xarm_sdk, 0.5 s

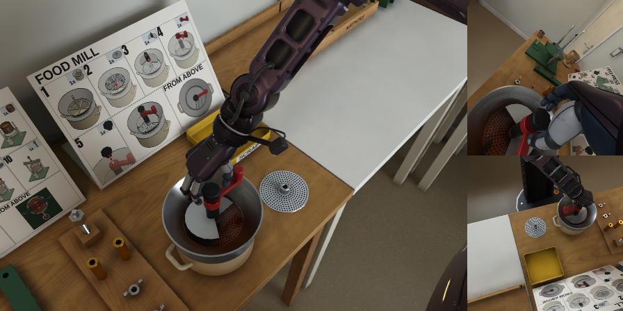R 465 -42 207, -1 0 -100, 30 95 0, 47, tips 13 10 105, 20 69 106, 5 69 106, -8 33 55, -18 33 50. Base. Camera 189 223 804, 39 -47 -79, -77 -64 0
arm.set_servo_cartesian([464.7, -41.9, 207.5, -179.8, -0.5, 162.6])
arm.set_gripper_position(492)
arm.move_thumb(12.5, 9.9, 104.8)
arm.move_index(19.5, 69.0, 105.7)
arm.move_middle(5.0, 69.3, 105.6)
arm.move_ring(-8.3, 33.4, 55.1)
arm.move_little(-18.0, 32.9, 50.2)
base.move(0.0, 0.0, 0.0)

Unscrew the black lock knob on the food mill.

arm.set_servo_cartesian([466.2, -40.5, 207.9, -179.9, -0.1, 134.9])
arm.set_gripper_position(493)
arm.move_thumb(12.4, 9.3, 104.8)
arm.move_index(19.5, 68.9, 105.7)
arm.move_middle(5.0, 69.5, 105.6)
arm.move_little(-17.9, 32.9, 50.3)
base.move(0.0, -0.1, 0.0)
